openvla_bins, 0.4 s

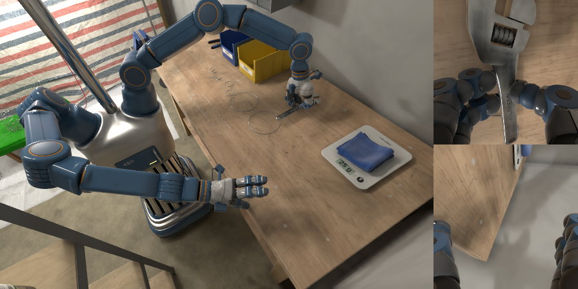R 95 144 574, 98 14 12, 18 -58 -80, 115, tips 0 -71 116, 15 71 117, -15 70 117. L 323 -156 808, 24 72 66, 43 53 -73, 10, tips 0 16 108, 15 -18 109, -15 -17 109. Camera 642, -14 -59 -80

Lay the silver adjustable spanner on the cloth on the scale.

128 128 128 128 128 128 255 128 128 128 128 128 128 128 128 128 128 127 128 128 128 128 0 128 126 126 128 130 126 128 129 127
